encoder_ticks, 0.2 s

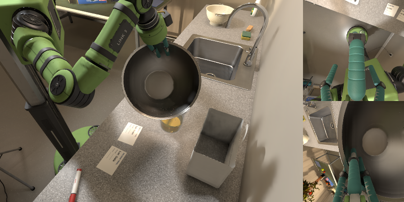R joints 59 68 -22 104 89 -100 50, 489 -351 344, 43 26 -86, -26 -88 -40, 24. L joints 123 3 -75 83 -57 109 -90, 346 -57 450, 0 0 -100, 0 -100 0, 102. Torso joints 855. Camera 274 -881 673, 22 67 -71, 95 -31 0
2721,2823,1795,3236,3062,914,2614,24,3449,2085,1199,2988,1395,3283,1020,102,855

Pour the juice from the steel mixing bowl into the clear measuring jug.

2694,2875,1772,3284,3009,892,2626,0,3450,2086,1199,2991,1395,3283,1022,102,855
